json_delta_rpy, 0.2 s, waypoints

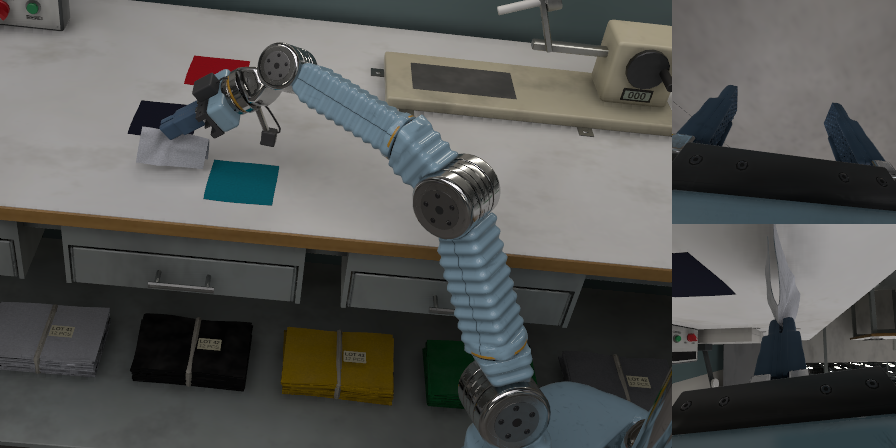R 242 -803 931, 51 -61 -61, 69 71 -12, 2. L 424 202 956, 0 0 -100, 0 100 0, 94. Camera 981 214 1768, -59 -51 -63, -72 69 11

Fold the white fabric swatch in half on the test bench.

{"right": {"position": {"x": -101.3, "y": 24.4, "z": 4.8}, "rotation": {"roll": -3.2, "pitch": 2.5, "yaw": -8.6}, "grip": 0.03}, "left": {"position": {"x": 0.1, "y": 0.4, "z": 0.2}, "rotation": {"roll": -0.1, "pitch": -0.1, "yaw": 0.0}}}
